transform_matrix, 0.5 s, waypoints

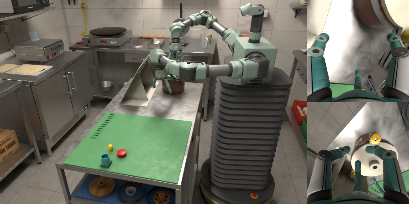R 486 -279 186, 0 0 -100, -16 99 0, 44, tips 0 -30 146, 26 15 147, -26 15 147. L 542 -11 114, -20 -28 -94, -56 -75 35, 142, tips 0 82 146, 71 -41 147, -71 -41 147. Base. Camera 453 1496 779, 10 -88 -46, -99 -10 -3
right matrix: -0.987 -0.160 0.000 0.486 -0.160 0.987 0.003 -0.279 0.000 0.003 -1.000 0.186; gripper: 0.044; thumb: 0.000 -0.030 0.146; index: 0.026 0.015 0.147; middle: -0.026 0.015 0.147
left matrix: 0.800 -0.564 -0.204 0.542 -0.599 -0.750 -0.279 -0.011 0.004 0.345 -0.939 0.114; gripper: 0.142; thumb: 0.000 0.082 0.146; index: 0.071 -0.041 0.147; middle: -0.071 -0.041 0.147
base: 0.000 0.000 0.000

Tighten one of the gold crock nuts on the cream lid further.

right gripper: 0.045; thumb: 0.000 -0.029 0.146; index: 0.026 0.016 0.147; middle: -0.025 0.016 0.146
left matrix: 0.803 -0.560 -0.203 0.540 -0.596 -0.753 -0.279 -0.013 0.004 0.345 -0.939 0.098; thumb: 0.000 0.083 0.147; index: 0.070 -0.041 0.147; middle: -0.070 -0.041 0.147
base: 0.000 0.000 0.001
